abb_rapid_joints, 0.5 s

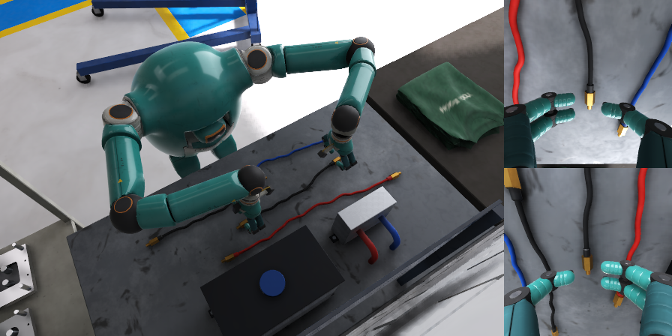R joints 119 45 -74 98 99 -99 75, 472 -47 46, -5 -12 -99, 99 8 -6, 33, tips 0 -26 129, 12 24 130, -12 24 130. L joints 95 87 -55 116 98 -102 56, 445 315 48, -6 11 -99, -100 -5 5, 33, tips 0 26 129, 12 -24 130, -12 -24 130. Torso joints 369. Base. Camera 848 -189 998, -47 22 -86, 51 86 -5
T_ROB_R: MoveAbsJ [119.2,44.7,-73.5,98.0,99.3,-99.4,75.3], vmax, fine, tool0;
T_ROB_R: g_MoveTo 33.4;
T_ROB_R: Set_thumb [0.0,-26.1,129.4];
T_ROB_R: Set_index [11.5,24.4,130.3];
T_ROB_R: Set_middle [-11.5,24.4,130.3];
T_ROB_L: MoveAbsJ [95.0,87.2,-54.7,116.1,98.1,-101.6,55.9], vmax, fine, tool0;
T_ROB_L: g_MoveTo 32.9;
T_ROB_L: Set_thumb [0.0,25.8,129.4];
T_ROB_L: Set_index [11.5,-24.1,130.4];
T_ROB_L: Set_middle [-11.5,-24.1,130.4];
Set_torso [369.4];
Set_base [0.0,0.0,0.0];

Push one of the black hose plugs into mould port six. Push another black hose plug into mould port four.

T_ROB_R: MoveAbsJ [118.9,44.4,-73.5,97.2,100.3,-100.1,74.7], vmax, fine, tool0;
T_ROB_R: Set_thumb [0.0,-25.8,129.3];
T_ROB_R: Set_index [11.5,24.6,130.3];
T_ROB_R: Set_middle [-11.5,24.6,130.3];
T_ROB_L: MoveAbsJ [94.7,86.8,-55.2,115.1,99.2,-102.5,56.8], vmax, fine, tool0;
T_ROB_L: g_MoveTo 33.2;
T_ROB_L: Set_thumb [0.0,26.0,129.6];
T_ROB_L: Set_index [11.5,-23.8,130.6];
T_ROB_L: Set_middle [-11.5,-23.8,130.6];
Set_torso [370.2];
Set_base [-0.1,0.1,0.0];
